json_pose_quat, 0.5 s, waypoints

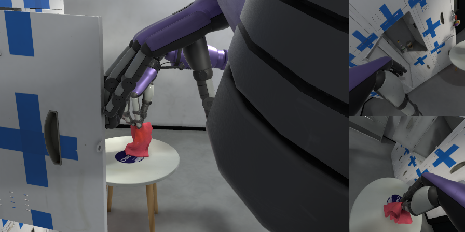R 756 -632 552, 1 1 -100, 61 79 2, 0, tips 25 70 218, 40 91 221, 7 89 219, -22 88 213, -48 91 191. L 662 3 815, 0 0 -100, -100 0 0, 168, tips 26 18 216, 37 -182 218, 7 -183 219, -22 -184 213, -49 -181 180. Camera 681 562 1010, -6 -94 -33, -100 5 6
{"right": {"position": [0.756, -0.632, 0.552], "rotation": [0.003, 0.324, 0.946, 0.008], "gripper": 0.000, "thumb": [0.025, 0.070, 0.218], "index": [0.040, 0.091, 0.221], "middle": [0.007, 0.089, 0.219], "ring": [-0.022, 0.088, 0.213], "little": [-0.048, 0.091, 0.191]}, "left": {"position": [0.662, 0.003, 0.815], "rotation": [0.001, 0.707, -0.707, 0.000], "gripper": 0.168, "thumb": [0.026, 0.018, 0.216], "index": [0.037, -0.182, 0.218], "middle": [0.007, -0.183, 0.219], "ring": [-0.022, -0.184, 0.213], "little": [-0.049, -0.181, 0.180]}}

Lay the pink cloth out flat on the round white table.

{"right": {"position": [0.704, -0.699, 0.494], "rotation": [-0.001, 0.325, 0.946, 0.001], "thumb": [0.030, 0.108, 0.203], "index": [0.035, 0.067, 0.211], "middle": [0.008, 0.080, 0.215]}, "left": {"rotation": [0.000, 0.707, -0.707, 0.000]}}
